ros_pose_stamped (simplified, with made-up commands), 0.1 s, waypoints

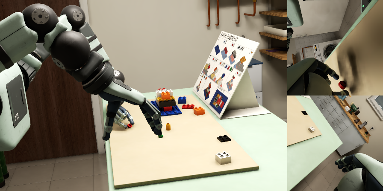R 464 -371 213, 0 0 -100, 98 21 0, 81, tips 13 -10 103, 18 89 104, 3 89 105, -11 90 102. L 431 204 27, 58 -42 -70, 59 81 0, 16, tips 13 -19 104, 13 -60 105, 6 -36 62, -8 -34 55. Base. Camera 496 -1109 490, 0 96 -27, 100 -2 -8
right_pose: {position: {x: 0.4639, y: -0.3713, z: 0.2130}, orientation: {x: -0.629, y: -0.777, z: 0.000, w: 0.002}}
right_gripper: {position: 0.0806}
right_thumb: {thumb_x: 0.0126, thumb_y: -0.0103, thumb_z: 0.1033}
right_index: {index_x: 0.0177, index_y: 0.0890, index_z: 0.1043}
right_middle: {middle_x: 0.0033, middle_y: 0.0895, middle_z: 0.1053}
right_ring: {ring_x: -0.0105, ring_y: 0.0899, ring_z: 0.1022}
left_pose: {position: {x: 0.4307, y: 0.2041, z: 0.0269}, orientation: {x: 0.284, y: 0.876, z: -0.122, w: 0.370}}
left_gripper: {position: 0.0160}
left_thumb: {thumb_x: 0.0128, thumb_y: -0.0193, thumb_z: 0.1041}
left_index: {index_x: 0.0128, index_y: -0.0596, index_z: 0.1050}
left_middle: {middle_x: 0.0057, middle_y: -0.0362, middle_z: 0.0620}
left_ring: {ring_x: -0.0081, ring_y: -0.0340, ring_z: 0.0555}
base: {forward: 0.0000, left: 0.0000, turn_left: 0.000}

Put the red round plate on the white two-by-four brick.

right_pose: {position: {x: 0.4635, y: -0.3713, z: 0.2133}, orientation: {x: -0.631, y: -0.776, z: -0.002, w: 0.001}}
left_pose: {position: {x: 0.4324, y: 0.2043, z: 0.0257}, orientation: {x: 0.280, y: 0.877, z: -0.121, w: 0.370}}
left_gripper: {position: 0.0157}
left_thumb: {thumb_x: 0.0130, thumb_y: -0.0192, thumb_z: 0.1041}
left_index: {index_x: 0.0127, index_y: -0.0590, index_z: 0.1050}
left_middle: {middle_x: 0.0057, middle_y: -0.0362, middle_z: 0.0616}
left_ring: {ring_x: -0.0081, ring_y: -0.0334, ring_z: 0.0548}
base: {forward: 0.0000, left: 0.0002, turn_left: 0.000}
